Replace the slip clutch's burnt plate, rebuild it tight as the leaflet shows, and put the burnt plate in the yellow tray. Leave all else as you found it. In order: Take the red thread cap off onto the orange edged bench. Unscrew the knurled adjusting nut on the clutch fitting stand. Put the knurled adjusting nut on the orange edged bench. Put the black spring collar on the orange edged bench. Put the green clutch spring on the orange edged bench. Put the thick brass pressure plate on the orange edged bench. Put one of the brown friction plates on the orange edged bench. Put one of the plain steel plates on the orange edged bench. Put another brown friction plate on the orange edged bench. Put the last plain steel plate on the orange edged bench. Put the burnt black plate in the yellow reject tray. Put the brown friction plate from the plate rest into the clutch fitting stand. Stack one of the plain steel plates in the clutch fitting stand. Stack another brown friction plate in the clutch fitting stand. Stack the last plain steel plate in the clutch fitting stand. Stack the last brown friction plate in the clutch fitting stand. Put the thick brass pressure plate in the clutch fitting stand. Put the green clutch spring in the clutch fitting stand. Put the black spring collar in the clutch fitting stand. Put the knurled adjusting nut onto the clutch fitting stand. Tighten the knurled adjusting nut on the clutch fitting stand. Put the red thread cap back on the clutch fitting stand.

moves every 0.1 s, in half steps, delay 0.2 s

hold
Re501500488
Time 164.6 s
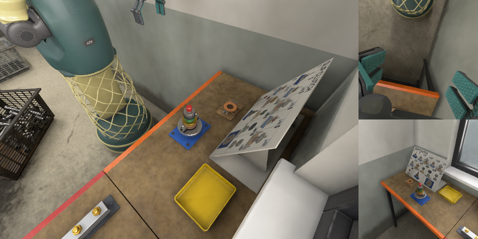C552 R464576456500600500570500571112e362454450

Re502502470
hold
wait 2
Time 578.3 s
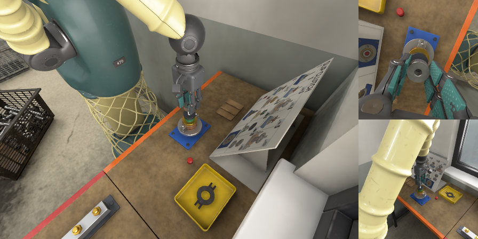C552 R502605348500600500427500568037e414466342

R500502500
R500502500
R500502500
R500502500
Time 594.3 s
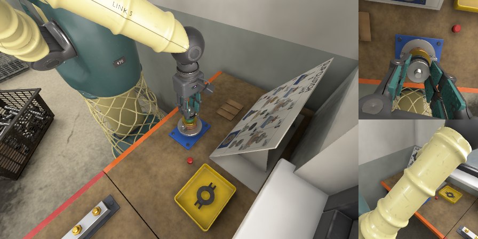C552 R502611348500600499412500453037e412481318

R500498502500572500500
R500498502500572500500
R500498502500572500500
R500498502498570500500
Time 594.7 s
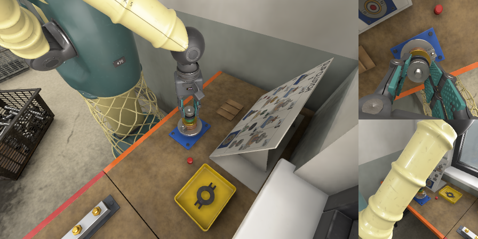C552 R502611348500600500400500506037e415474330

R500498502498570500500
R500498502500572500500
R500498502500572500500
R500498502498572500500
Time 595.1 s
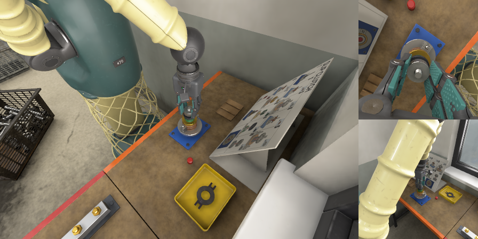C552 R502611348500600500414500551037e417469339

R500498502498572500500
R500498502500572500500
R500498502500570500500
R500498502498570500500
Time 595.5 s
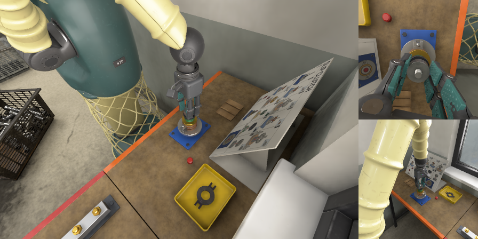C552 R502611348500600501461500592037e423464355

R500498502498572500500
R500498502500572500500
R500498502500570502500
R502498502500554502500
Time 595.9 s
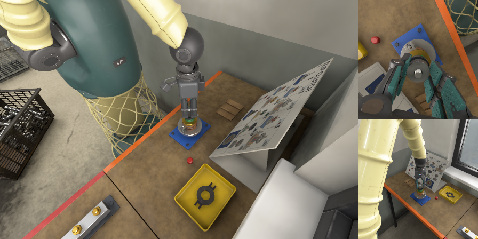C552 R502611348500600501514499599037e427462368

R500498502500526500500
hold
hold
R500500500500500500520
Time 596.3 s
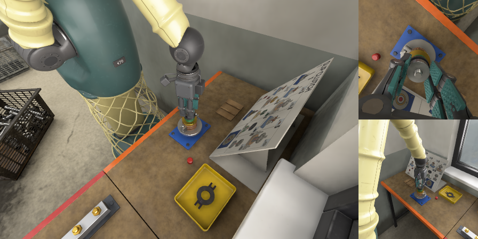C552 R502611348500600500539500592037e429462374

hold
hold
hold
hold
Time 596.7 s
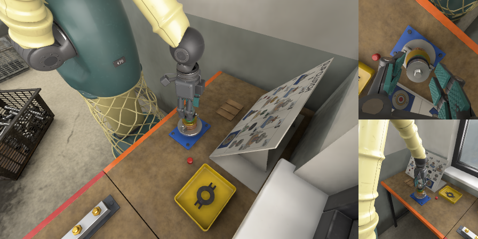C552 R502611348500600500539500592057e429462374

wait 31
Re495500484
Re484502457
Re478504439
Re476506432
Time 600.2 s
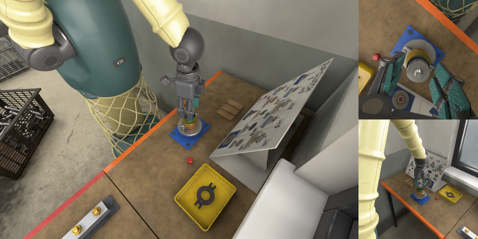C552 R502611348500600500539500592057e429462373

Re476510430
Re476512428
Re476516426
Re476520426
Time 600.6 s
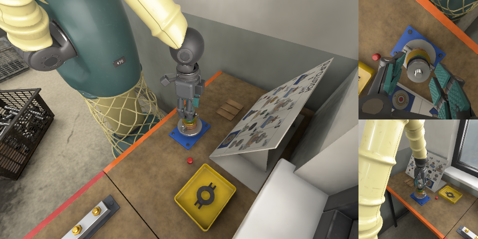C552 R502611348500600500539500592057e423464355

Re476524424
Re477528422
Re477534422
Re477538422
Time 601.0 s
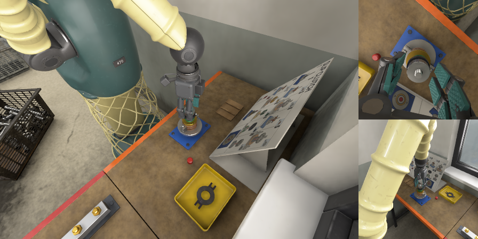C552 R502611348500600500539500592057e419467343

Re478542423
Re482538435
hold
hold
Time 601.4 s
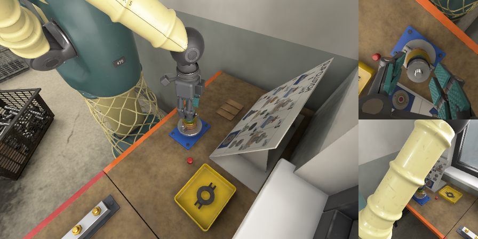C552 R502611348500600500539500592057e414475326

hold
hold
hold
R500500500500488500500
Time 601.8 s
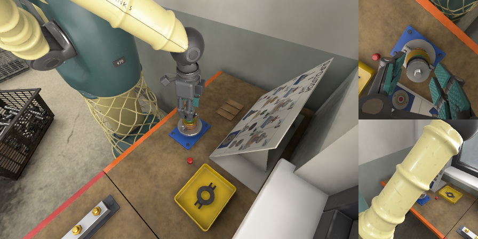C552 R502611348500600500539500592057e412478322

R500500502500464500500
R500500500500446500500
R500500498500440500500
R500500500500440500500
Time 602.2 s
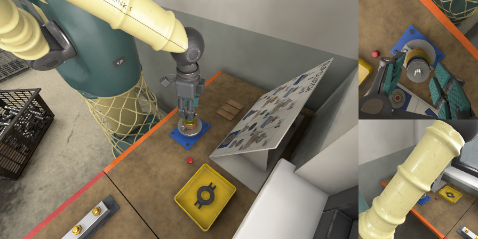C552 R502611348500600500522500598057e411481318

R500500502500440500500
R500500502500440500500
R500500502500440500500
R502500502500440500500
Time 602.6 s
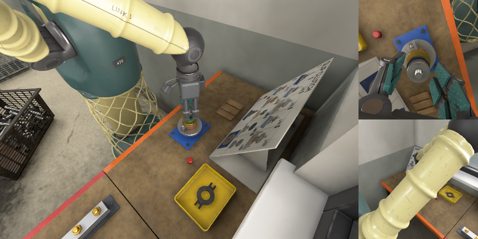C552 R502611348500600500481500598057e410485313

R502500502500440500500
R500500500500440500500
R500500500500440500500
R498500500500440500500
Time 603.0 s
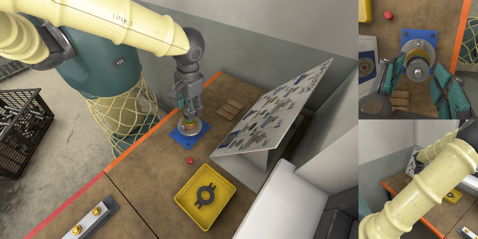C552 R503611348500600500434500576057e409492305

R500500500500440500500
R500500502500440500500
R500500500500440500500
R500500500500440500500
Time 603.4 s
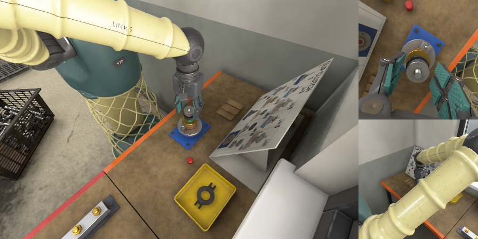C552 R502611348499600500407500538057e407497300

R500500500500440500500
R502500502500440500500
R500500502500440500500
R500500500500440500500
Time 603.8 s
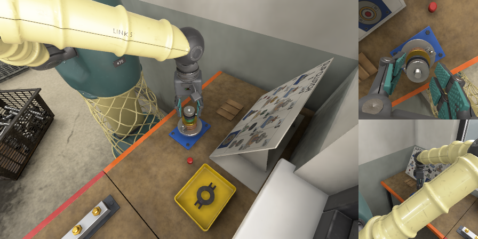C552 R502611348500600500400500493057e407502297

R500500500500440500500
R500500502500440500500
R502500502500440500500
R502500500500440500500
